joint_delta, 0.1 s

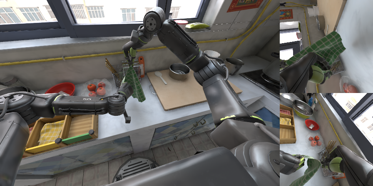R joints 84 31 -55 89 77 -85 9, 551 -94 330, 1 0 -100, 72 69 1, 0, tips 15 42 126, 25 49 125, 7 49 126, -10 43 56, -22 42 51. L joints 83 18 -102 116 14 -79 27, 506 -14 175, 74 36 -56, -44 90 0, 4, tips 15 -37 124, 24 -57 125, 7 -56 125, -10 -41 65, -21 -39 58. Torso joints 412. Base. Head -15 48. Camera 100 -21 599, 64 -17 -74, -26 -97 0

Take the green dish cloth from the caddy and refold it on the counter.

Rt503527489i495489495m498488493r500500500l501499501 Lt500500500i500500500m500500500r500500500l501500499 B500500500 E499500
